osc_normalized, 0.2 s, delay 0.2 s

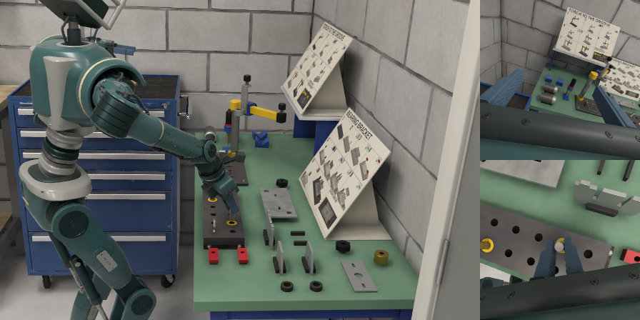R 284 -454 76, 48 -1 -88, -2 -100 0, 14. L 386 400 357, 87 -48 -12, -47 -88 8, 110. Base. Camera -507 -1571 750, 55 75 -36, 82 -58 4

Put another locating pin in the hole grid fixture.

[-0.006, 0.000, -0.032, 0.000, 0.000, 0.000, 0.99, 0.000, 0.000, 0.000, 0.000, 0.000, 0.000, -1.00, 0.000, 0.000, 0.000]
